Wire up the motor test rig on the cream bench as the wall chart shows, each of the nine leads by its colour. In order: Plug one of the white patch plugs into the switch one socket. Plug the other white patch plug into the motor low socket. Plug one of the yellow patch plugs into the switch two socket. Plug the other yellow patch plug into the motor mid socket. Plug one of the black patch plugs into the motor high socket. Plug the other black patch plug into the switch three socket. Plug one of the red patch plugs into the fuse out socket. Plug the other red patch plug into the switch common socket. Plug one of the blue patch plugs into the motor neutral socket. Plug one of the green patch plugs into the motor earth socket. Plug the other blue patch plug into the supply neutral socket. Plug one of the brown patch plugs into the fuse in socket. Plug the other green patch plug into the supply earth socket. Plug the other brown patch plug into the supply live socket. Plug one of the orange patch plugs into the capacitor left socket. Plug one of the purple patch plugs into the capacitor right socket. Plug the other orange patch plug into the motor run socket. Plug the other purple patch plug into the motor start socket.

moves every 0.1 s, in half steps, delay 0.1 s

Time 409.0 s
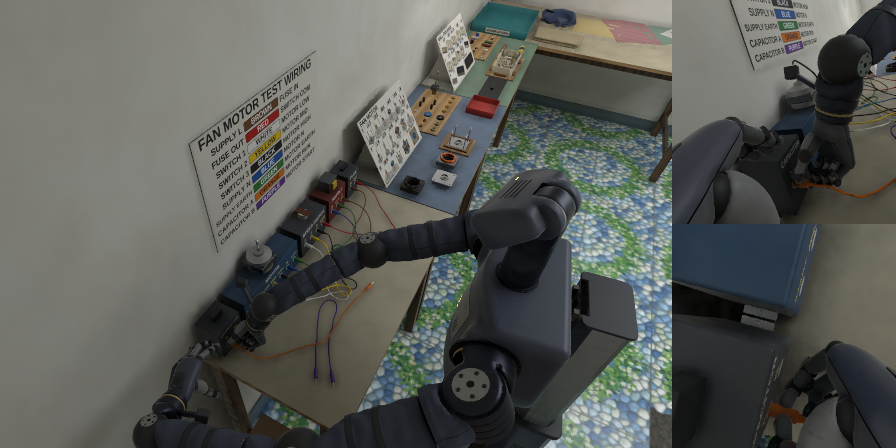C545 R430780411427558464534577554000t517535606i518555609m507545563r490543556l478541551e528712442 L431753379536580548514547413096t515512623i521394624m504394625r487393622l472396602e488713318

hold
hold
hold
R501498501
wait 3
Rt502517489i504483488
Rt500507496i501493496
Rt500499500i500501500
Rt500498500i500502500
R501500499t501496501i500503500
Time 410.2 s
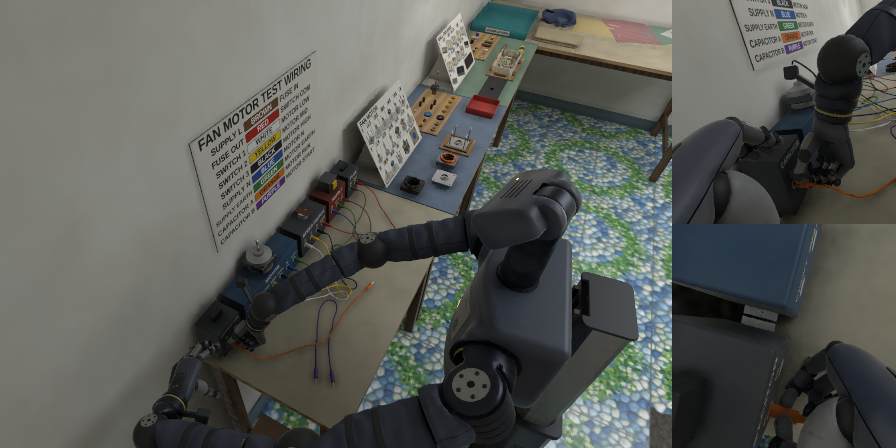C545 R430780411427558464534577554001t516535606i518556609m507545563r490543556l478541551e528712442 L431753379536580548514547413096t515512623i521394624m504394625r487393622l472396602e488713318

Rt500495500i499504499
Rt500493500i499509499m500499505r500499502l501498502
Rt500497500m500498507r500497504l500498505
Rm500498508r500498504l500498505
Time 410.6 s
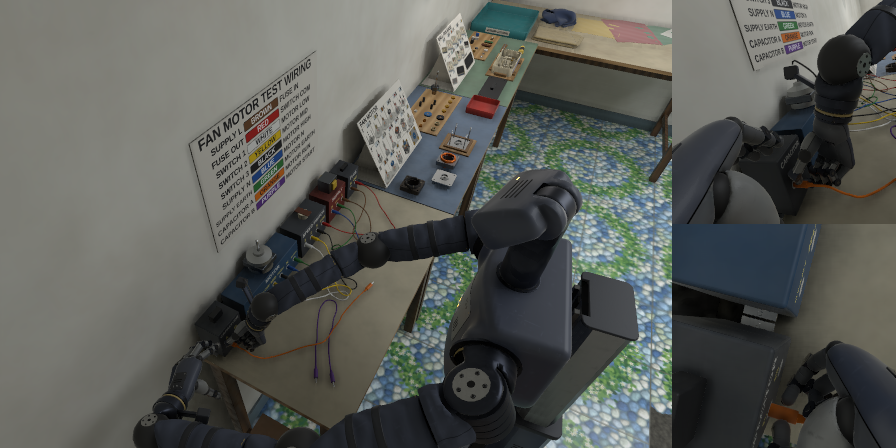C545 R430780411427558464534577554009t517529607i518561608m507545564r490543557l479541551e528712442 L431753379536580548514547413096t515512623i521394624m504394625r487393622l472396602e488713318

Rt501501500i500501500m500500506r500499507
Rm500501504
Rl501500502
Rm499500502r500500502
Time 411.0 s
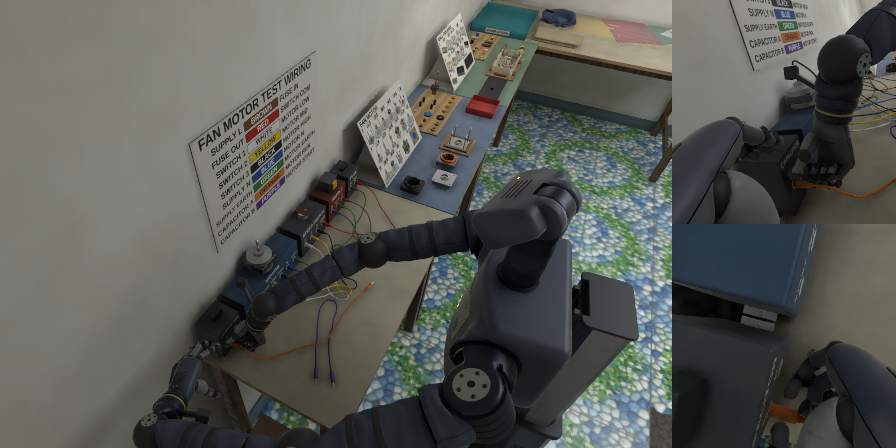C545 R431780411427558464534577554011t517528607i517566608m507543572r490541564l478539556e528712442 L431753379536580548514547413096t515512623i521394624m504394625r487393622l472396602e488713318

hold
Rm500500501l500500502
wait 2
R515490507500500497500
R534480512
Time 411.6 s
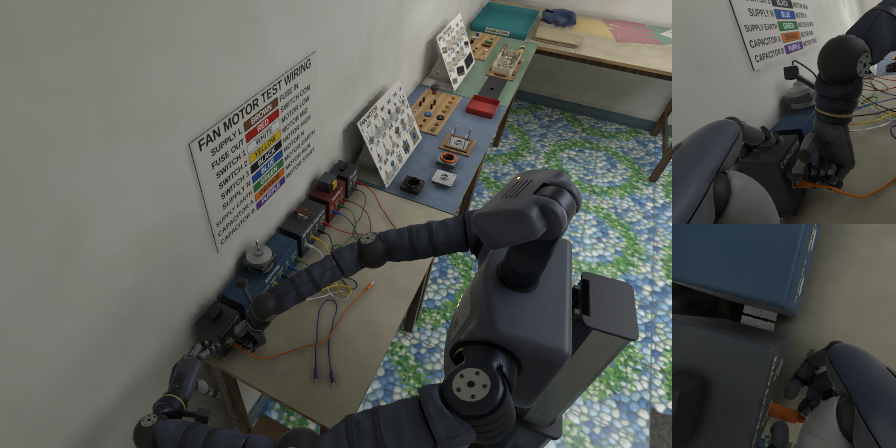C545 R431780411427558464534577554011t518528607i517566608m506543574r490541566l479539559e528712442 L431753379536580548514547413096t515512623i521394624m504394625r487393622l472396602e488713318

R555470511501498499500
R571466504501492499500
R565470499507482496500
R551478493510474493500
